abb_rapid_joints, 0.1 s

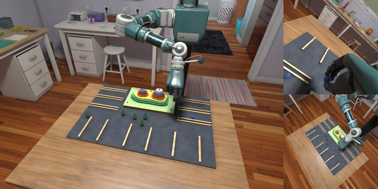R joints 96 30 -105 105 52 -71 85, 586 -11 136, 5 -1 -100, 100 0 5, 8, tips 15 33 124, 24 58 125, 7 55 126, -10 42 56, -22 42 51. Torso joints 617. Camera 1282 -30 667, -78 -17 -60, -21 98 0
MoveAbsJ [96.4,29.8,-104.7,104.7,51.5,-70.6,85.4], vmax, fine, tool0;
g_MoveTo 8.3;
Set_thumb [15.4,33.1,124.3];
Set_index [23.9,58.1,125.4];
Set_middle [6.9,54.7,125.6];
Set_ring [-10.0,42.3,56.1];
Set_little [-21.9,42.1,51.1];
Set_torso [617.2];

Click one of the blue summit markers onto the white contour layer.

MoveAbsJ [98.5,36.0,-106.5,114.0,49.9,-72.1,88.0], vmax, fine, tool0;
g_MoveTo 0.0;
Set_thumb [16.3,45.1,120.6];
Set_index [22.7,52.6,123.7];
Set_middle [6.2,48.1,122.7];
Set_ring [-10.5,41.8,56.7];
Set_little [-21.6,42.1,51.0];
Set_torso [614.8];
